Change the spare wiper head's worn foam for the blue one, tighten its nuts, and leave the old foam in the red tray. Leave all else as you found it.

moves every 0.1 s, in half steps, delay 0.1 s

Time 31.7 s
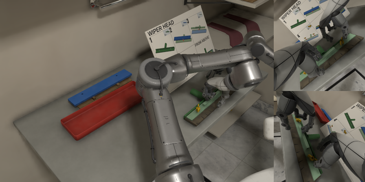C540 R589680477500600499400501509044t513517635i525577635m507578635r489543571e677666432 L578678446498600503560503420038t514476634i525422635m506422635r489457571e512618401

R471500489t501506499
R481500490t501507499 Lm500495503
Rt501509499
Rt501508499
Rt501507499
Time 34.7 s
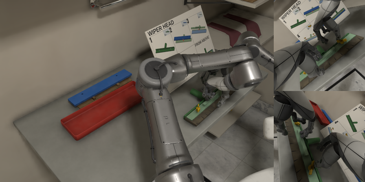C540 R584679473500600500400500508038t514523634i525577635m507578635r489543571e676666432 L578678446499600503560503420038t514476634i526422635m507422635r489457571e512618401

R521500470
R528500483t500499500
R533500493t499497500 Lm500495503
R529502507t499495501 Li500495501
R522500520t499493501
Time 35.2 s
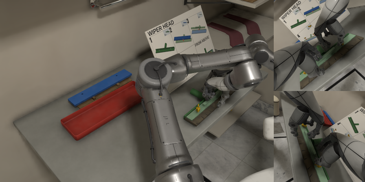C540 R590679467500600500400500509031t515530633i525577635m507578635r489543571e683667429 L578678446499600503560503420038t514476634i526422636m507422635r489457571e511618401

R511500531t499492501
R501500536t499492501
R488500537t499493501
R479500534t499496501
R470500523
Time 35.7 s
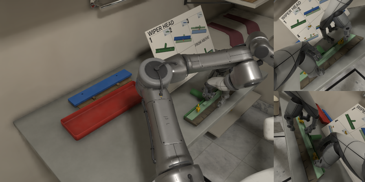C540 R592679474500600499400500509041t514521634i525577635m507578635r489543571e681666430 L578678446499600503560503420038t514476634i525422636m507422635r489457571e512618401

R467500511t500502500 Lm501495502
R468500497t501504500
R471500483t501506500
R481500472t501507499
R489500465t501509499
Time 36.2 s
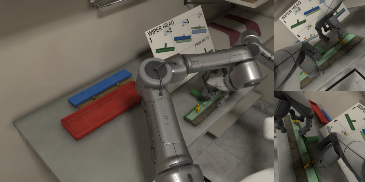C540 R585679476501600500400501509044t513518635i525577635m507578635r489543571e675666432 L578678446499600503560503420038t514476634i526422636m507422635r489457571e512618401

R503500464t502509499
R516500463t501506499
R525500472e533500487
R530500483t500499500e533498487
R530500499t499496501
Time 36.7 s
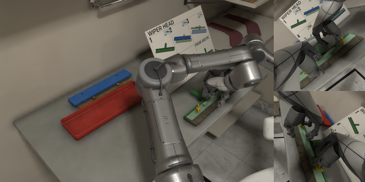C540 R588679468500600500400500508032t515530633i525577635m507578635r489543571e681666429 L578678446499600503560503420038t514476634i526422636m507422635r489457571e511618401

R527500511t499494501 Li500495500
R520500524t499493501
R511500531t499493501
R503500530t499493501
R495500528t499493501
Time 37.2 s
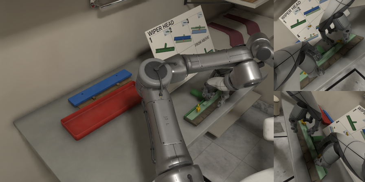C540 R593679472500600499400500509036t514525634i525577635m507578635r489543571e683666429 L578678446499600503560503420039t514476634i526422635m507422635r489457571e512618401

R492500521 Li500496501
R491500513 Li500496502
R493500505t500502500
R496500502t501503500 Lm501495504
hold
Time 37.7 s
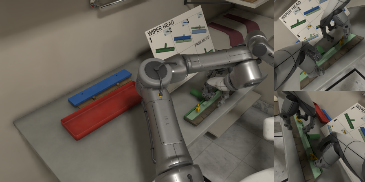C540 R592679476500600499400500509041t514521635i525577635m507578635r489543571e680665430 L578678446499600503561503420038t514476634i526422635m507422635r489457571e512618401

hold
hold
R502496496t500503500i500499500m500499500 Lt500498500i500499501m500499502
R505494492t500504499 L498522498t500496500i500502500m500502500
R503492492t501510498i500496499m500496499r500500498 L498514498t501491499i500505499m500504499r500500498
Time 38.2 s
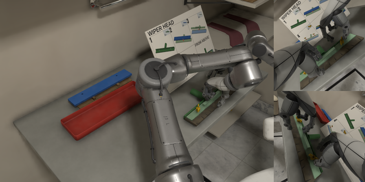C540 R592679476500600500400500509038t514524635i525577635m507578635r489543571e680665430 L578678446498600503561503420037t514476634i526423636m507423635r489457571e512618401

R500492496t500502500i500499500m500499500r500501500 L498500496t500499500i500501500m500501500r500499500
R500488498t500498500r500500501 L497482494494496497500t500502500r500500501e499476492
R500482498r500500501 L493464491496490498500r500500501e504454482
R501478494 L481462486498480498500e506450480
R501478494500502500500 L471478483498470498500e508458483
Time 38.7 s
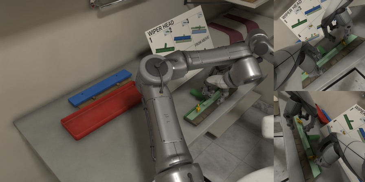C540 R593676475500600499400500509033t515526634i525576635m507576635r489543572e681663430 L577674445500600501564501424033t515474634i526425636m507425635r489456572e512610398

R503482494500506500500 L465492483500462500500e512460483
R507486493500510500500 L467496483500460500500e513468485
R509492491500510500500 L467496483500460500500e513470485
R509496491500508500500 L465496483498462500500e511474487
R507500491500508500500 L465498483498462502500e511478489
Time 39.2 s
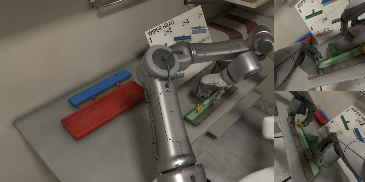C540 R594672474500600499401500515034t515526634i525576635m507576635r489543571e684662429 L569672441500600501586500449033t515474634i526425636m507425635r489456571e514600393

R505504492500506500500 L467498483500462502500e511480491
R501506494 L471498485500466500500e511480489
R500506498 L475500486500472500500e511480489
R498506498 L483506490500480500500e508492497
R498504498 L489508493500488500500
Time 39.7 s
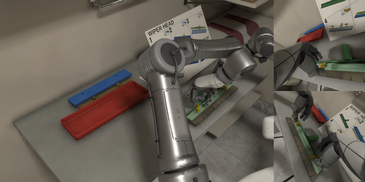C540 R595674473500600499402500518034t515526634i525576635m507576635r489543571e685663428 L562672438500600500597500475033t515474634i526425636m507425635r489456571e516595391

R498504498 L494510495
R498502498 L496510498
hold
hold
hold
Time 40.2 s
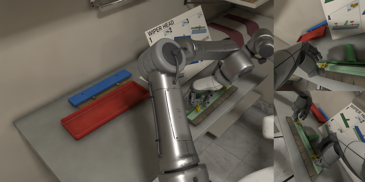C540 R595675473500600499402500518034t515526634i525576635m507576635r489543571e685663428 L561674438500600500598500480033t515474634i526425636m507425635r489456571e516596391

hold
hold
L498498496
R500498496
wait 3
R498500498500490500500 L498502496
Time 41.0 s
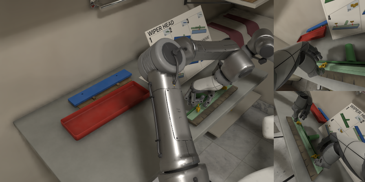C540 R596675473500600499402500518034t515526634i525576635m507576635r489543571e686663428 L561674437500600500598500480033t515474634i526425636m507425635r489456571e516596391

R498500496500478500500 L498506496
R498502498502468500500 L498510498
R498504498502464500500 L498512498
R500504498500462500500 L498512498
R500502496498462500500 L498512498
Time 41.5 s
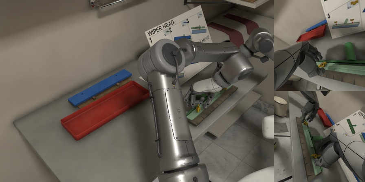C540 R596676472500600500400500491034t515526634i525576635m507576635r489543571e682664430 L560677437500600500598500480033t515474634i526425636m507425635r489456571e516597392

R498502496500462500500 L500510498
R498504498500464500500 L500508496
R498510498500470498500 L500506496
R500514498500476498500 L498506498
R500514496 L498504498
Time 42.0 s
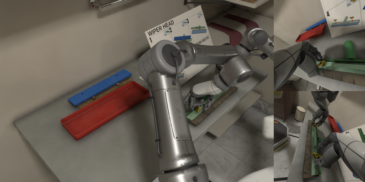C540 R596678472500600500407500464034t515526634i525576635m507576635r489543571e676664432 L561679437500600500598500480033t515474634i526425636m507425635r489456571e516598392

R498510496500496500500 L498502498
hold
R498500498
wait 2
Rt500502500i500497500m500497500 Lt501497500i500504500m500504500
Rt501504500i500495500m500495500 Lt501495500i500506500m500505500
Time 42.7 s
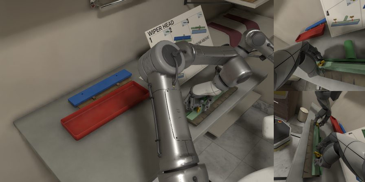C540 R596680472500600500408500461034t515526634i525576635m507576635r489543571e675665432 L560680437500600500598500480033t515474634i526425636m507425635r489456571e516598393

Li500506500m500505500
Rt500503500i500495500m500495500 Lt501496500i500506500m500505500
Rt500502501i500495500m500495500 Lt501497500i500506500m500505500
Rt500502501i500495500m500495500 Lt501497500i500506500m500505500
Rt501503500i500495500m500495500 Lt501497501i500506500m500505500
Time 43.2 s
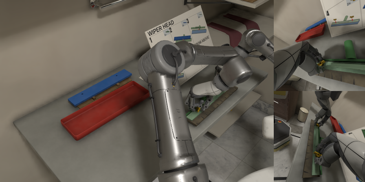C540 R596680472500600500408500461022t515530634i526569635m507569635r489543571e675665432 L560680437500600500598500480019t515468634i526434636m507433635r489456571e516598393

Rt501505500i500495500m500495500 Lt501496501i500506500m500505500
Rt501505500i500495500m500495500 Lt501495500i500507500m500505500
Rt501504500i500495500m500495500 Lt500499499i500502499m500505499
Rt500500499i500495500m500495500 Lt500499499m500506500
Rt500502499i500499499m500499499 Lt501493498i499505498m500501499
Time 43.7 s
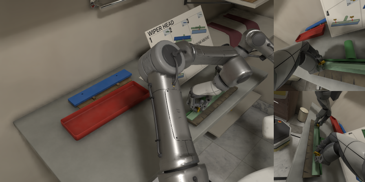C540 R596680472500600500408500461010t516535635i526561636m507562636r489543571e675665432 L560680437500600500598500480010t516466635i526440637m507440636r489456571e516598393

Rt501508498i499498499m500498499r500500499 Lt502487497i498507498m500502498r500500497
Rt501513497i499497498m500497498r500500497 Lt502487497
Rt501514496i499495498m499495497r500500497 Lt501489497i498507498m500503498r500500497
Rt501512497r500500497 Lt501490498r500500497
Rt501512497r500500497 Lt501490498r500500497
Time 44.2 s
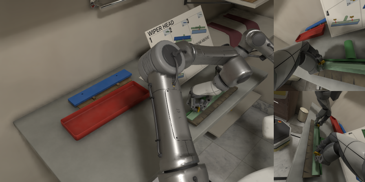C540 R596680472500600500408500461008t516536634i526560635m507561635r489543569e675665432 L561680437500600500598500480008t516464634i526440636m507440635r489456568e516598393

Rt501512497m500495498r500500497
Rt501512496r500500497 Lt501489497r500499497
Rt501512496r500501497
Rt501512496r500501497
R498496498t501511497r500501497 L500498498t501489497m499504499r500499497
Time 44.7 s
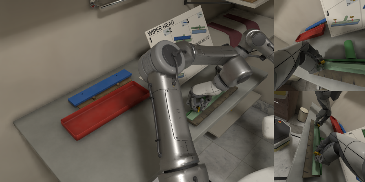C540 R596680472500600500408500461008t516537634i526560635m507561635r489544564e675665432 L561680437500600500598500480008t516464635i526440636m507440635r489455564e516598393

R498490498t501511497 L500492498t501488496i498508497
R496484500500504500500t501511497r500501498 L496488500t501488496
R489482505500510500500t501511497 L489484505t501488497m500504498r500499499
R483486514500520500500t500511497i499494498r500502499 L481486514t501488497
R474494524500528500500t500511497 L472492523t501488497
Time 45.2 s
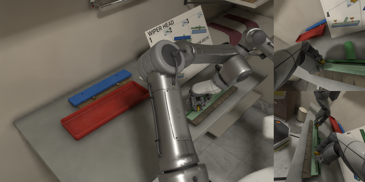C540 R595678473500600499407500464008t516537634i526560635m507561635r489545561e675664432 L560678438500600500598500480007t516464635i526440636m506440635r489454561e516598392

R469500527500534500500t500511497 L465500531t501488496
R465502529502538500500t500511497 L461504534t501488496
R467506529502538500500t500511497 L463510533t501488496
R469516525502536500500t500511497 L472522523t501488496
R478526518502526500500t500511497 L483530512t501488496
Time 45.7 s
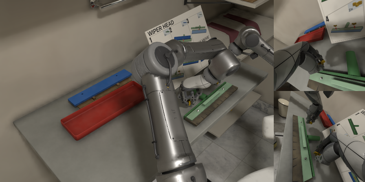C540 R587678481500600499400500496008t516537634i526560635m507561635r489547560e671664434 L551679447500600500598500480007t516464634i526440636m507440635r489454560e511601393

R489532507502514500500t500512497 L494530503t500488497
R496530500t500512497 L498524500t500490498
R498524498t500510497i498496498m500496498 L498518498t500490498m500503499
R498516498t500508498i498496499 L498512498t500490497
R498510498t500508498 L498508496t500489497i499507498
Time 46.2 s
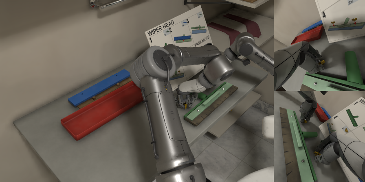C540 R585685483500600499400500505008t516537635i526560635m507561635r489547560e671668433 L550686448500600500598500480008t516464635i526441636m507441635r489454560e510604395

R498504498t500508498 L500504496t500489497
Rt500508497 Lt500490497
Rt500509497 Lt500488497m500504498
Rt500509497 Lt500487496i497508497
Rt500509497 Lt500486496i497509497m500505497
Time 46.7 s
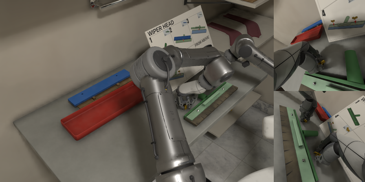C540 R585687483500600499400500505008t516536634i525560636m507561635r489547560e671669433 L550687448500600501598500480007t516464635i527441636m507440636r489454560e511605395

Rt500505499i500498499m500498499 Lt500493498i499504499m500502499
R500498496500502500500t500499500i500499500m500499500 L498500498498498500500t500501500i501500500m500500501
Ri500501500m500501500 Lm500499501
R500498498500502500500t500499500 L498500498500496500500i500499500m500499500
R498498500500502500500i500501500m500501500 Lt500500499i500498500
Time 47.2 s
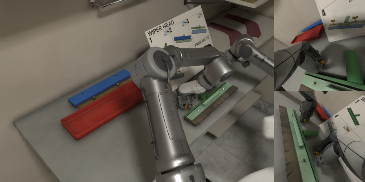C540 R585687483500600499400500506011t516535634i526561636m507562635r489547560e672669433 L550687448500600500598500481010t516466635i527441636m507440636r489454560e511605395

R498498498500504500500t500499500i500502500m500502500 L498500498500498500500i500497500m500498500
R498494498t499495500i500506500m500506500 L498496498500498500500t499504500i500493500m500494500r500500501
R498484498t499491500i500510500m500509500r500498505 L498486498t499507500i499487499m500491500r500502505
R498472498502498500500t499494500 L500472498t499507500i498487499m500491500r500501506
R500460496t500499500i500504500r500499506 L500460498500502500500t500503500i499493500r500501506
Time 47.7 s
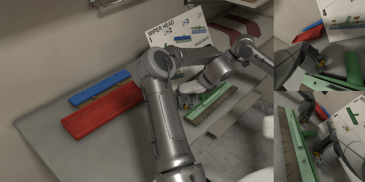C540 R585685483500600499400500508025t515528634i526569636m507569635r489546563e672668433 L549685448500600500599500483024t515471635i527431636m507432636r489455564e511604395

R500452496500496500500r500499506 L498454498500504500500t500499500i500499500r500501505e501478486
R498452498r500499505e489466507 L498452498500504500500t500497500i500502500r500501504
R498460500t500501500r500499504e485470509 L498458498r500501503
R498470498500498498500e487482505 L498470498500502500500
R498482498e490492503 L500484498
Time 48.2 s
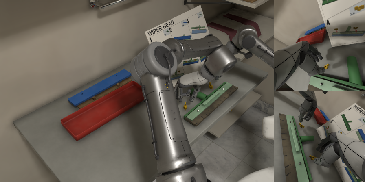C540 R585675483500600499400500505026t515529634i526572636m507572635r489544571e670661434 L549674448500600500598500481026t515471635i526428635m507428636r489456571e511598391

Re494496501
R500496498
hold
hold
L498498498t500501500i500498501m500501499
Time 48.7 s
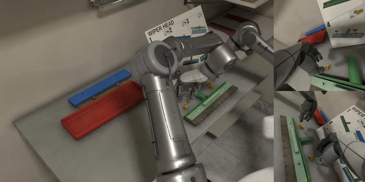C540 R585673483500600499400500505026t515529634i526572636m507572635r489544571e670660434 L550673448500600500598500480026t515470635i526428635m507428636r489457571e511598391

Lt498509502i498488503m499510492
Lt496523502i497474502m498523474
Lt495532499i494469499m499523458
Lt495530496i494473496m500513458
Li495485496m501502474
Li497494498m501499489
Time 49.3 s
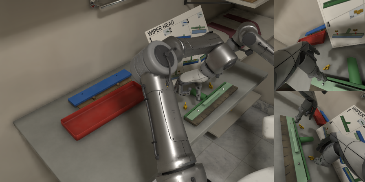C540 R585673483500600499400500505026t515529634i526572636m507572635r489544571e670660434 L550673448500600500598500480062t510502635i520394636m506454592r489457571e511598391

Lm501499496
hold
Ri500501500 Li499500500m500500499
Rt499493501i499509502m499493495
Rt497480502i497524502m498481479
Rt495469500i495531500m499475459
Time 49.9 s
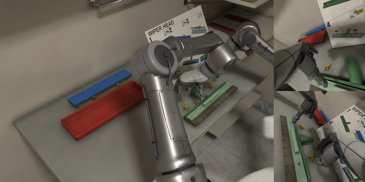C540 R585673483500600499400500505035t514521636i525583638m505562627r489544571e670660434 L550673448500600500598500480074t509510633i516387634m507453580r489457571e511598391

Rt495470498i492528497m501485456
Rt497479497i494517497m501495472
Ri496508498m501499489
Rm500501495
hold
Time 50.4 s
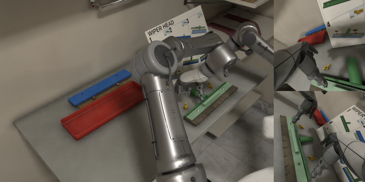C540 R585673483500600499400500505073t509490633i516612634m507546583r489544571e670660434 L550673448500600500598500480074t509510633i516388634m507453580r489457571e511598391

R500498498500502500500t501505501i500495501 L498498496t501494501i500503501
R504498498500504500500t501508501i500491501 L499498492500504500500t501490501i500506501
R510498499500508500500t502511501i500489501 L499498486500508500500t502488501i500509501
R516496498502514500500t502510500i500490500 L498498480500512500500t502489500i500510500
R522496498502520500500t502510500i500490500 L496498474500514498500t502490500i500510500
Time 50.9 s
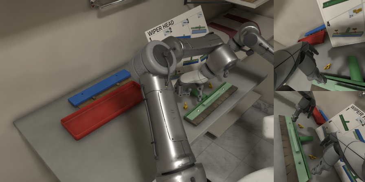C540 R586673483500600499400500509058t510500634i516601635m506547581r489544571e671660434 L550673446499600500597500477058t510499634i516396636m507453580r489457571e510597390

R528498499500524500500t502509500i500490500 L497498468500518498500t502490500i500510500
R534498501500528500500t502510500i500490500 L498498462500522500500t502489500i500510500
R538498502500532500500t502510500i500489500 L498498458500526500500t502489500i500510500
R542498502500534500500t502509500i500489500 L499496452500530500500t502490500i500510500
R544498502500536500500t502509500i500489500 L497496449500532500500t501491500i500511500
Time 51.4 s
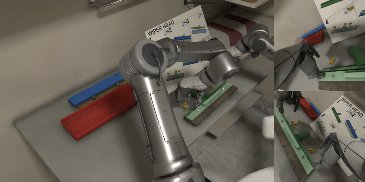C540 R596673484500600499407500536032t513517634i516583636m506547580r489544571e682661430 L549673436500600500590500456031t513481634i516414636m507453580r489457571e502593385

R544498502500536500500t501508500i500489500 L497498449500532500500t501493500i500511500
R542498500500536500500t501507500i500489500 L497500451500530500500t501494500i500511500
R540500500500534500500t501508500i499495500 L496502455498526500500t501493500
R536502501500530498500i500498500 L498506462498522500500t501493501i500506500
R530508501500524498500t500507499i501491498m500500499r500500499 L499512470498518500500t500498500i500504500
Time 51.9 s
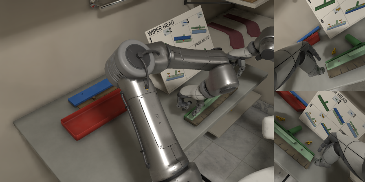C540 R607674485500600499422500563015t515528634i516571636m506547580r489544571e692661425 L549674425500600500575500434013t515470634i517428636m507453580r489457571e494590379

R524516500500518498500t500499500i500498500m501500500r500499500 L498520478500512500500i500501500e492504497
R516524500500512500500t500501500 L497522486500506500500t500495498i500507498m500500499e498506504
R506522499500506500500t500506499i500495499m500499500 L499520494t500501500i500501500m500501500e499508508
R502518498t502519495i503482494m500500497r500501497 L498516498t500501500i500501500m500500501
R498514498t500500501i500502500m499500500r500501500 L498512498t500494499i501507498m500500499r500500499
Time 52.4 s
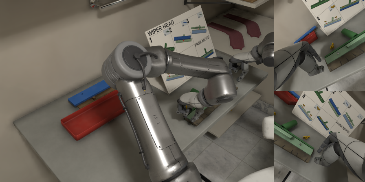C540 R611678485500600499429500570005t516534633i517564635m507547580r489543571e695664422 L549679422500600500571500430009t516468634i517433635m507453580r489457571e493591379

R498508498t499495502m500500501 L498506498t501484496i502516495m500500496r500500497
Lt501483495i502516494
Ri499504501 Lt499505502i499491503m500500502r500500502
Lt498510503m500500502r500500503
Li498488503m500500503
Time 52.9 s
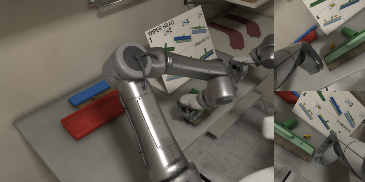C540 R611680485500600499429501570009t516533635i517568635m507547580r489544571e696665422 L548680422500600500571500430000t517461633i518439634m507453579r489457570e493592380

R498500498 L500502498
R498508496 L500510498500502500500
R498518496 L498518498
R500524496 L498522498
R500520498 L498522498
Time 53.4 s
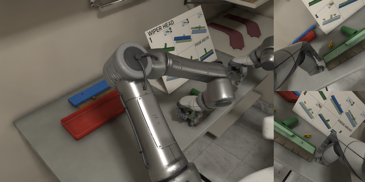C540 R611683485500600499429500570009t516533635i517568635m507547580r489544571e696666422 L548683422499600500571500429009t516467634i516432635m507453581r489456571e493593381

R500514498 L500516498
R498508498 L500510498
R495504493 L502502500
R493498493 L502500502
R493496491 L504498502
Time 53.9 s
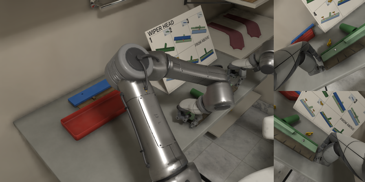C540 R610686484500600499429501570009t516533635i517568635m507547580r489544571e696668421 L549686423499600500571500429009t516467634i516432635m507453581r489456571e494595383

R493496491 L504498502
R495498491 L506498503
R493498493 L506498505
R493498491 L506498505
R491498491 L506498505
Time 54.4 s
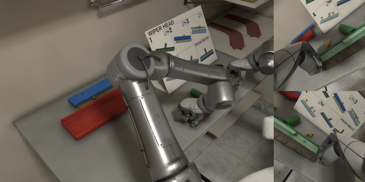C540 R610686484500600499429501570009t515532635i516569636m507547580r489544571e696668421 L550686423499600499571500430009t516468634i516431635m507453581r489456571e495595384

Rt500500499
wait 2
Rt500501500
R491496491 L504496504
R491492491 L504490504t500499500i500500501
R491484491 L506482503
R491472491 L506472503
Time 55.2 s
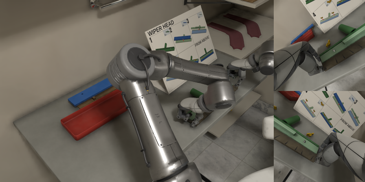C540 R610686484500600500429501571010t516532634i516569636m507547580r489544571e696668421 L550685423499600499571500430010t515468634i516431636m507453580r489456571e495595383

R491464489t500501500 L504464502
R485456489 L498456502
R471458483 L484458496i500500499
R450470475500500500500 L461470488e463488466
R429486467 L440486480t500498499i500500499e446494459
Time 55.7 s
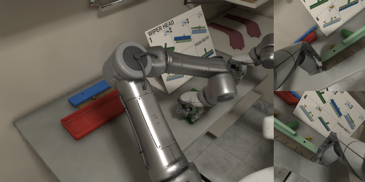C540 R607677483500600500429500571010t516532634i516569636m507547580r489544571e693663424 L547677422499600500571500430010t515468635i516431636m507453580r489456571e490591377

R413494462t500502500 L426494477e432502451
R405496459 L418496474e425510447
R402498456i500500499 L412496470t500499500i500499500e418514436
R398498454500500502500 L409496469500502498500t501495499i501504499m500500499r500500499e419516426
R396496452t500501499 L409496469t501490498i502509498m500500497r500500497
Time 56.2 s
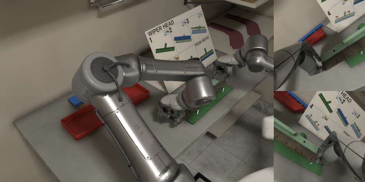C540 R589676476501600500430501571009t516533635i516569635m507547580r489544571e681664430 L529676416500600500571500429009t516468634i516431635m507453581r489456571e474592365

R396496452500500500500i500499500 L409496469t501486496i502513496m500500496
R398498454500500500500 L409496469502502500500t501487497r500500497
R398498454t500504499 L409496469t501490497i502509497m500500497r500500497
R398498452500500502500t501509498i501494498m500500498r500500498 L409496467t501492498i501506499m500500497r500500497e445534400
R398498452t501514497i502489497m500500496r500500497 L409496469t500494498i500504499m500500497r500500497
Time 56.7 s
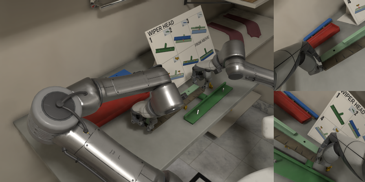C540 R565676467501600500431501572009t516533634i516569635m507547580r489544571e661663436 L504676407501600500570500428005t516465634i517435634m507453576r489456567e454600340

R398496454t501513497r500500497e407486509 L410496469t500495499i500503500m500500497r500499497
R398498456500500502500t501512497m500500497r500500497 L410496473500502502500t500497499i500502499m500500497
R397498462t500508497i501493498m500500497r500500497 L408496479t500498500i500502500m500499498r500499499
R394496472t500505498i501496499m500500497r500500497 L407496489i500501500m500499500r500500501
R393498484500500502500t500503499i500498500m500500497r500501497 L405496501502502500500t500499500m500500502r500500502e490530441
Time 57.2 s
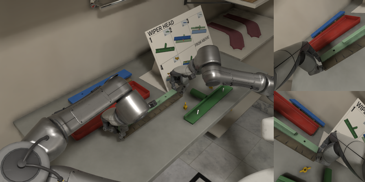C540 R537676458501600499431501573004t516536634i517566634m507547575r489544566e634660438 L476676399500600499569499428007t516466634i517433635m507452572r489455563e442614309

R396498498t500502500i500499500m500500497 L408496515i500500499m500501503r500500503
R400498513502500502500t500501500i500499500 L413494530t500499500m500501504r500500503
R407498525i500501500m500500501r500500501 L420496543r500501503
R419496532502500502500t500501500r500500502 L429494550i500500501m499500503
R429496533m500500503r500499503 L441494551502502502500
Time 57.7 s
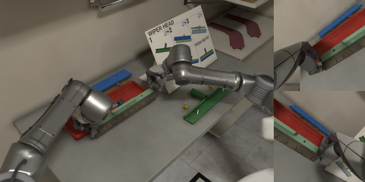C540 R514676463502600499432502573006t516534634i517567635m507547573r489545564e612655433 L451676405501600499569499427007t516466634i517433634m507453576r489456568e441617305

R439496530t500499500i500501500m499500503r500499503 L451494548i500501500
R447498525502500504500m499500503r500499503 L460494542
R454496520m500500503 L467494535r500500501
R462500515m500500502 L475498528t500500499i500499500
R473504507t500501499i500500501 L486502521
